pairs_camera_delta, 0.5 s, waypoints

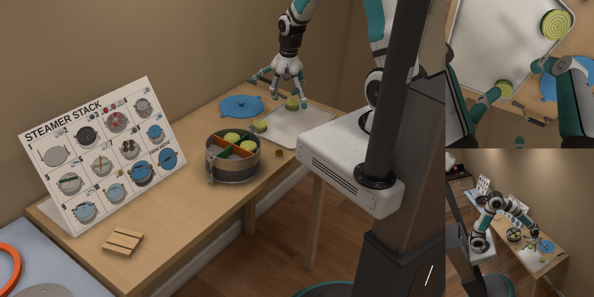R 208 -195 1575, -3 76 65, -48 -58 66, 158, tips 0 -119 127, 35 -12 147, 69 95 129, -69 95 129, -35 -11 147. Base. Camera 1763, -2 -81 -58

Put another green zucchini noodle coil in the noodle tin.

position x=+42 y=-8 z=+88 rotation rx=+0.9 ry=+14.5 rz=+10.4 thumb thumb_x=+0 thumb_y=+0 thumb_z=+0 index index_x=+0 index_y=+0 index_z=+0 middle middle_x=-1 middle_y=+0 middle_z=+0 ring ring_x=+0 ring_y=+0 ring_z=+0 little little_x=+0 little_y=+0 little_z=+0 | base forward=+0 left=+0 turn_left=+0.0
